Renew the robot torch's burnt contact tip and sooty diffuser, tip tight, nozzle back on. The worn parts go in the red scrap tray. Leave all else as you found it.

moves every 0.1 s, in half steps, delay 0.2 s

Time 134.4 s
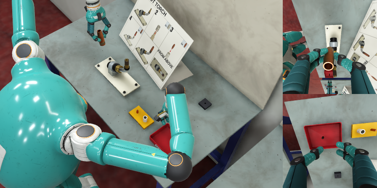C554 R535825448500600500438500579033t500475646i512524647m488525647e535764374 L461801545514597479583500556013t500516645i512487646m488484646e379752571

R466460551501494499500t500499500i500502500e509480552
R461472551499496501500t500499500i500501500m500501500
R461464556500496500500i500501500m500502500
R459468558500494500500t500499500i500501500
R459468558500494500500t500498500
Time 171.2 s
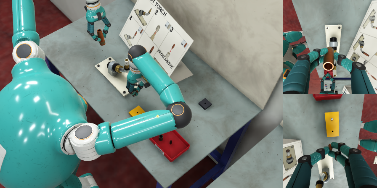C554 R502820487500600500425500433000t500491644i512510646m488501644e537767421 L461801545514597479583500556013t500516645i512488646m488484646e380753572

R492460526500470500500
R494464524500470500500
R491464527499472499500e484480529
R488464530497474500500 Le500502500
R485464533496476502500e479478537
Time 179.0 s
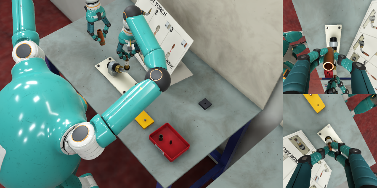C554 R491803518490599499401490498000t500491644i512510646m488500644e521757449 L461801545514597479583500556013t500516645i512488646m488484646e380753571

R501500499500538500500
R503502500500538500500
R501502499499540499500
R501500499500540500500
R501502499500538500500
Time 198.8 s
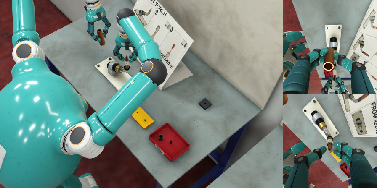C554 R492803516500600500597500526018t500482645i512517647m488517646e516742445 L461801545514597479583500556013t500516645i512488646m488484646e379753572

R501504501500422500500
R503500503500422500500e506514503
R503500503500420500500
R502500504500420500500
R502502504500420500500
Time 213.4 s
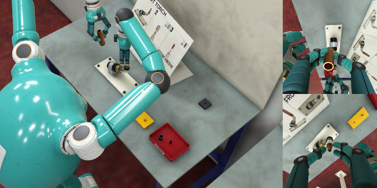C554 R490804517500600500495500400018t500482645i512517647m488517646e521763452 L461801546514597479583500556013t500516645i512488646m488484646e380753571

R499496499t500503500i500497500m500497500
R499494499t500503499i500497499m500498499
Rt500503500i500496500m500497500
Rt500505500i500495500m500496500
Ri500495500
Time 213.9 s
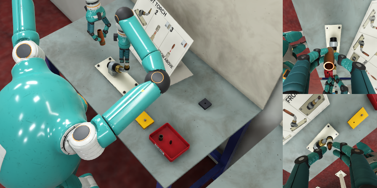C554 R490803517500600500495500400013t500484645i512514646m488514646e520762452 L461801545514597479583500556013t500517645i512488646m488485646e380753572

Rt500505500i500495500m500496500
Rt500505500i500495500m500495500
Rt500499500i500499500
Rt500499500m500495500
Rt500502499i500497499m500498500
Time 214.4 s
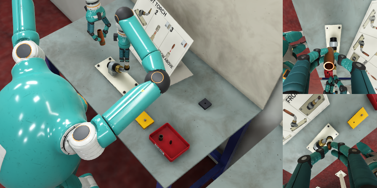C554 R490803517500600500495500400003t500489646i512510648m488509647e520762452 L461801545514597479583500556013t500517645i512488646m488485646e380753572

Rt500507498i500493498m500497499
Rt500512495i500490496m500495497
Rt500514494i500488495m500493496
hold
R499500499500502500500t500507497i500491496m500501500
R500500500500516500500t500504498i500493497m500503501
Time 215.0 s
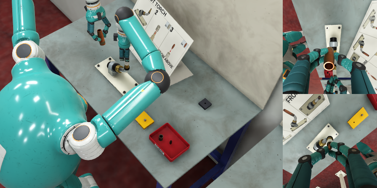C554 R490803517500600500495500400000t500491645i512509647m488502643e520762452 L461801546514597479583500556013t500517645i512488646m488485646e380753572

R500500500500534500500t500505498i500492497m500502501
R501500501500556500500i500493497e500488497
R500500503500570500500m500501501 Le500500500
R501500501500578500500e499490499
R503500503501580499500t500507497i500492497m500499500 Le499488499
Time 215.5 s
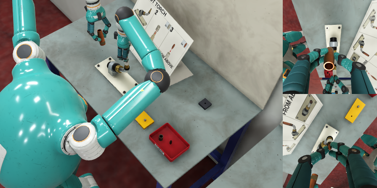C554 R489803517500600499458499409000t500490645i512509647m488504645e520760451 L461802546514597479583501556013t500517645i512488646m488485646e380754572

R504504501500580500500t500506498i500493497m500499500
R504498501500580500500t500507497i500492497
R504502501500580500500t500508496i500491496m500499499
R504498501500578500500t500509496i500490496m500498499
R504500501500578500500t500510496i500489496m500497499
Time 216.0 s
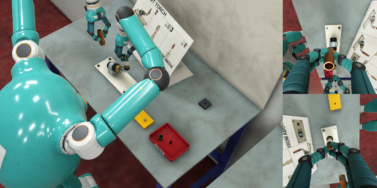C554 R490803518500600500408500461000t500491645i512509647m488503645e519758451 L461801546514597479583500556013t500517645i512488646m488485646e380753572

R504500498500580500500t500509496i500490496m500498499
R504500498500580500500t500506498i500491497m500501500
R504500498500580500500t500504498i500492497m500502501e500486494
R504500498500580500500t500506498i500491497
R503500497500580500500t500505498i500492497
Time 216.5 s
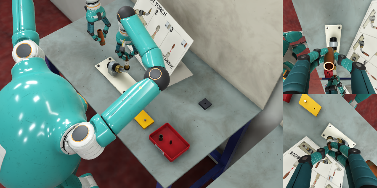C554 R491803519500600500405500533000t500491645i512510647m488503644e519756450 L461801546514597479583500556013t500517645i512488646m488485646e379753572

R503500497500580500500 Lt500470484m500530483
R503500497500578500500e498484493
R501500496500578500500t500505498
R501500496500580500500
R501502496500580500500
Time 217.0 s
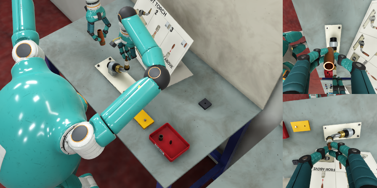C554 R492803518500600500451500587000t500491645i512510647m488504645e519752449 L461801545514597479583500556013t500517645i512488646m488485646e380752572

R500500494500580500500i500491497e497482492
R498500496500580500500 Le500502500
R498500496500578500500
R498500496500578500500t500507497i500490496m500499499
R498502496500580500500
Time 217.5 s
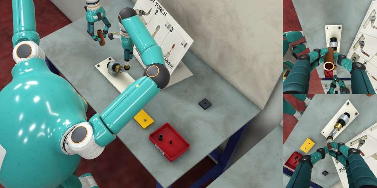C554 R492803517500600500523500597000t500490646i512510648m488504645e519748447 L461801546515597479583500556013t500517645i512488646m488485646e379753571

R498500496499580499500t500508497m500498499
R497500497499580499500t500509496i500489495m500498499
R497500497500580500500i500488495e491480495
R496500499500580500500m500498499
R496500499500578500500
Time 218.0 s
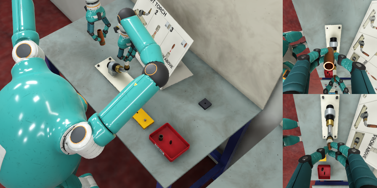C554 R492803516500600500583500556000t500491645i512509647m488502644e517744446 L461801545514597479583500556013t500517645i512488646m488485646e380753572

R496500499500580500500t500509496
R497500500500580500500e489480498
R497500500500580500500
R496500502500578500500t500510495m500498499
R496500502500576500500t500509496m500499500
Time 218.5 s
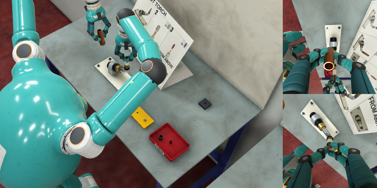C554 R491803516500600500599500486000t500491645i512509647m488502644e515739445 L461801545514597479583500556013t500517645i512488646m488485646e380753572

R499500501500562500500e486482500
R499500501500546500500
R500500500500526500500m500499499
R500500500t500508496i500489495
hold
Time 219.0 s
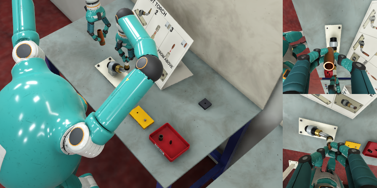C554 R490803516500600500580500441000t500491645i512509647m488502644e512736445 L461801545514597479583500556013t500517645i512488646m488485646e380753572

Rt500504498i500492496m500503501
Rt500503499i500494498m500502501
Rt500501499i500498499m500501500
Rt500499500i500501500
Rt500498500i500502500m500501500
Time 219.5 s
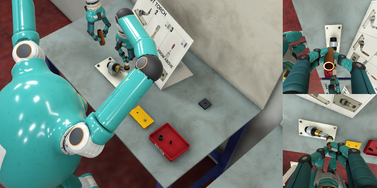C554 R490803516500600500580500440000t500490645i512510647m488503644e512736445 L461801545514597479583500556013t500517645i512488646m488485646e380753572

Rt500497500i500503500m500503500
Rt500496500i500504500m500504500
Rt500493500i500507500m500510502
Rt500495500i500505499m500510502
Rm500509502
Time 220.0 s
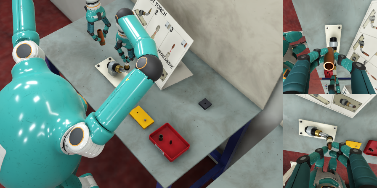C554 R490803516500600500580500440009t500485645i512515647m488507644e512736445 L461801545514597479583500556013t500517645i512488646m488485646e380753572

Ri500501500
R500500500500496500500m500503501
R501500499500484500500
R501500499500466500500i500499500
R503500500500446500500m500501500
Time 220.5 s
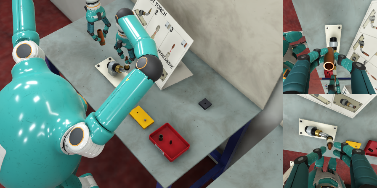C554 R491803516500600500583500444018t500482645i512518647m488516646e512736445 L461801545514597479583500556013t500517645i512488646m488485646e380753572

R503500500500430500500
R504500498500422500500e511514500
R504500498500420500500
R503500500500420500500
R506502500500422500500
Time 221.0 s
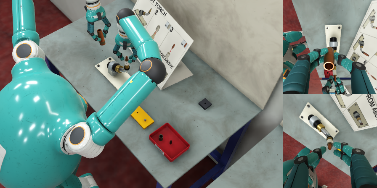C554 R491803516500600500600500504018t500482645i512517647m488517646e515741445 L461801545514597479583500556013t500517645i512488646m488485646e379753572

R504500501500422500500e507514501
R504500501500420500500
R503498503500420500500
R503498503500420500500
R502500504500420500500e504512504
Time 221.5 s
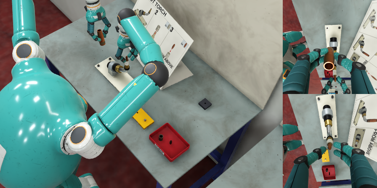C554 R492803516500600500571500570018t500482645i512517647m488517646e518746446 L461801545514597479583500556013t500517645i512488646m488485646e380753572

R500500503500420500500
R500500503500422500500
R502504504500422500500 Lt500469483m500529484
R502500504500420500500
R500500503500420500500e500510506
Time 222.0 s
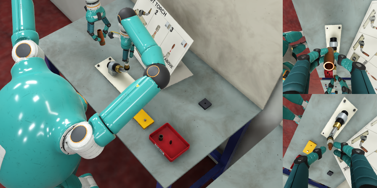C554 R492803517500600500506500600018t500482645i512517647m488517646e519750447 L461801545514597479583500556013t500517645i512488646m488484646e379752571

R500500503500420500500
R499500504500422500500
R496500504500422500500
R497502503500420500500e499508507
R497500503500420500500
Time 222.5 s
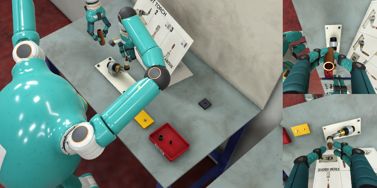C554 R492803518500600500438500578018t500482645i512517647m488517646e520754449 L461801545514597479583500556013t500517645i512488646m488484646e380753572

R497500503500422500500
R496502502500420500500
R496498502500420500500e499506504
R496500502500420500500
R496500502500422500500
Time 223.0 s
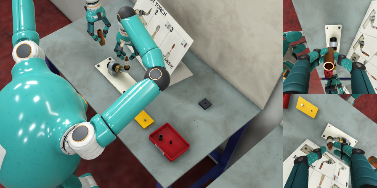C554 R491803518500600500401500516018t500482645i512517647m488517646e520757450 L461801546514597479583500556013t500517645i512488646m488484646e380753572

R496502499500422500500
R496500499500420500500
R497502497500420500500e501504501
R499500499500422500500 Le500500500
R497498497500422500500
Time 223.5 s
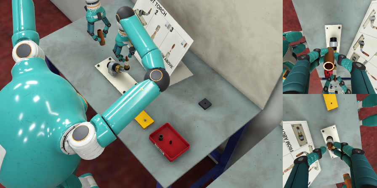C554 R490804518500600500416500445018t500482645i512517647m488517646e520759451 L461801545514597479583500556013t500517645i512488646m488484646e380753572

R496496499501420499500
R498506496500420500500
R498498496500424500500
R498500496500438500500
R498500496500454500500
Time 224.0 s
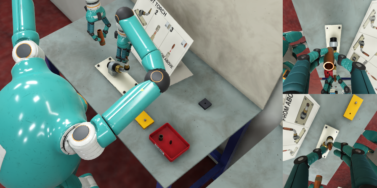C554 R490803517500600500474500404018t500482645i512517647m488517646e520761451 L461801546514597479583500556013t500517645i512488646m488484646e380753572

R499500499500474500500
hold
hold
hold
R500498500t500502499i500498499m500499499
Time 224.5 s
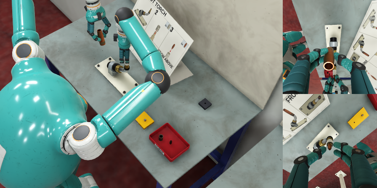C554 R490803517500600500495500400018t500482645i512517647m488517646e521763452 L461801545514597479583500556013t500517645i512488646m488484646e380753572

R501498501t500508497i500493498m500494498
Rt500505500i500495500m500496500
hold
Rt500501502i500497501m500498501
Rt500503501i500495500m500497501
Rt500504500i500495500m500496500
Rt500505500i500499500m500495500
Rt500500499m500495500
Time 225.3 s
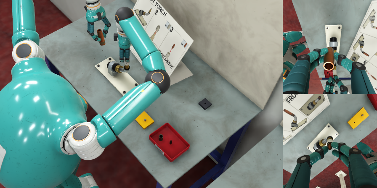C554 R490803517500600500495500400005t500489646i512510647m488511647e521762452 L461801545514597479583500556013t500517645i512488646m488484646e380753572

Ri500500499m500495500
Rt500506498i500494498m500498499
Rt500514495i500489496m500494497
Rt500514494m500494496
Ri500489495
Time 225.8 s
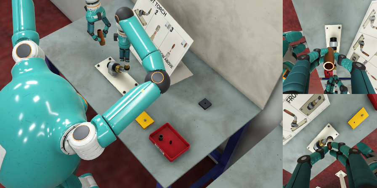C554 R490803517500600500495500400001t500490645i512510647m488505646e521762452 L461801545514597479583500556013t500517645i512488646m488484646e380753572

Rt500513493i500486494m500495497
Rt500515492i500485493m500495497
R500498497500502500500t500518491i500483492m500493497
R500498500500516500500t500519489i500481491m500492496
R500498500500534500500
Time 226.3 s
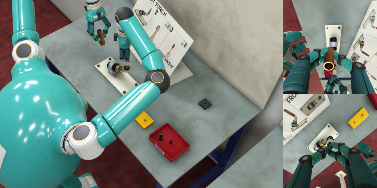C554 R490803517500600500495500400000t500492645i512510647m488501643e520762452 L461801546514597479583500556013t500517645i512488646m488484646e380753572

R500498500500556500500t500519490e499488499
R501498501500574500500 Le500500500
R501498501500580500500
R503498500500582500500
R503500500500582500500
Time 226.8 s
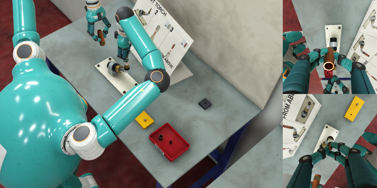C554 R490803518500600500451500413000t500492645i512510647m488499643e520759451 L461801546514597479583500556013t500517645i512488646m488484646e379753571

R503500500500582500500
R503500500500582500500
R503500500500582500500
R503500500500582500500e498486496
R503500500500582500500
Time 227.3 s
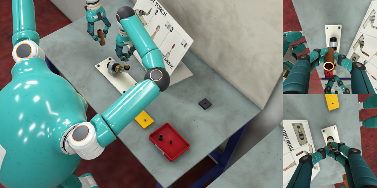C554 R491803518500600500405500469000t500493645i512510647m488499643e520759451 L462801545514597479583500556013t500517645i512488646m488484646e380753572

R503500500500582500500
R503500500500582500500
R503500500501580499500e498484493
R501498499501580499500 Le500504500
R501498499500582500500e498484493
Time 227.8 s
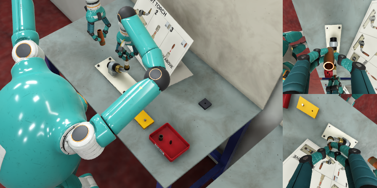C554 R492803518500600499410500543000t500493645i512510647m488499643e520755450 L461801545514597479583500556013t500517645i512488646m488484646e379751571

R503500497499582501500 Le503516503
R501498499501580499500e497478492
R503500497500580500500
R501500499500572500500
R503500500500564500500 Lt500469482m500529485
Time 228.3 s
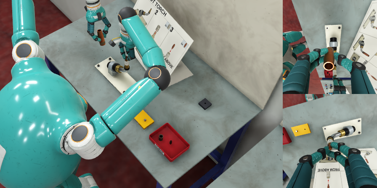C554 R492803518500600500462500593000t500493645i512510647m488499642e519752448 L461801545514597479583500556013t500517645i512488646m488484646e380753572

R503500500501552499500e497486494
R503500500501544499500
R501500501500542500500
R501500501500542500500
R501500501500540500500
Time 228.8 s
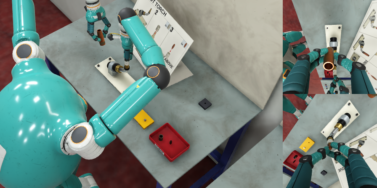C554 R492803517500600500513500599000t500493645i512510647m488499642e519750447 L461801545514597479583500556013t500516645i512488646m488484646e380754572

R501500501500540500500
R501500501500540500500i500480490
R501500501500540500500e496486496
R501500501500542500500
R501500501501542499500
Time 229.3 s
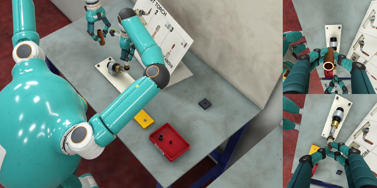C554 R492803517500600500548501588000t500493645i512510647m488499642e519748446 L461801545514597479583500556013t500516645i512488646m488484646e380753572

R501500501501540499500
R501500501500540500500
R501500501500540500500
R501498501500540500500
R501500501500540500500
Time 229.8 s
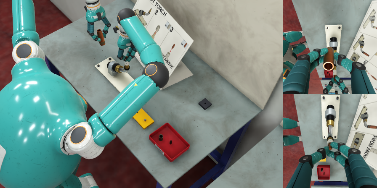C554 R492803516500600500577500563000t500493645i512510647m488499642e518745446 L461801545514597479583500556013t500516645i512488646m488484646e380753572

R501500501500540500500e494486497
R503500500500530500500
R503500500500520500500
R503500500500516500500
R503500500499514499500
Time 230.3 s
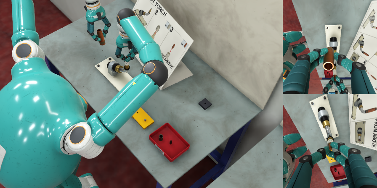C554 R491803516499600500593501536000t500493645i512510647m488499642e517743445 L461801546514597479583500556013t500516645i512488646m488484646e379753572

R503500500499512499500
R503500500500512500500
R503500500500514500500
R503500500500514500500
R503500500499514499500
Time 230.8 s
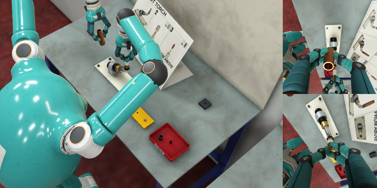C554 R491803516499600500597501524000t500493645i512510647m488499642e517743445 L461801545514597479583500556013t500516645i512488646m488484646e380753572

R503500500499514499500
R503500500500514500500
R503500500500514500500
R503500500500524500500
R501500501500532500500
